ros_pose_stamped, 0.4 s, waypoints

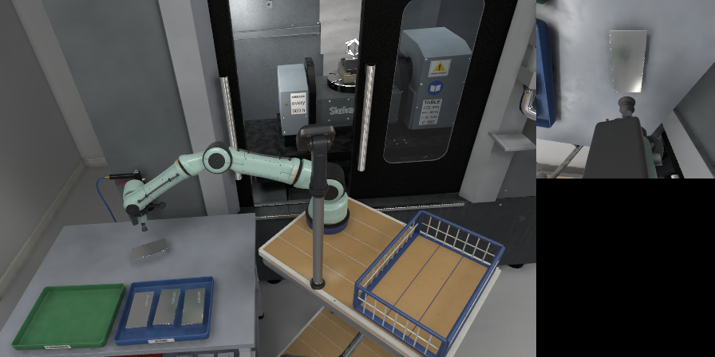R 827 448 144, 3 6 -100, 98 -20 2, 40. Camera -375 842 1208, 58 -55 -60, -72 -69 -7
pose: {position: {x: 0.8269, y: 0.4475, z: 0.1440}, orientation: {x: -0.773, y: -0.633, z: -0.031, w: 0.015}}
gripper: {position: 0.0400}

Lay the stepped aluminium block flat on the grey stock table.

pose: {position: {x: 0.8379, y: 0.4575, z: 0.0594}, orientation: {x: -0.780, y: -0.625, z: -0.035, w: 0.001}}
